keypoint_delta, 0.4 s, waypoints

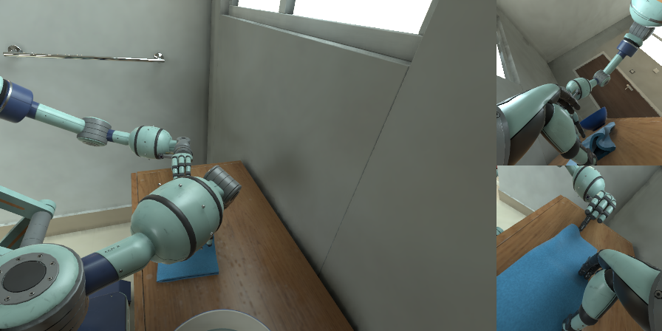R -54 519 482, 4 99 -13, -27 14 95, 80, tips 15 0 124, 21 94 125, 4 94 125, -13 95 121. L -160 488 622, 18 51 -84, -11 86 50, 80, tips 15 1 125, 21 -94 125, 4 -94 125, -13 -94 122. Camera 548, 6 53 84, 99 -11 0

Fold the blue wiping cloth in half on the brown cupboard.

R500502500502499496499500504t500500500i500501500m500500500 L503501476501497498500505503t500500500i500500500m500500500r500500500
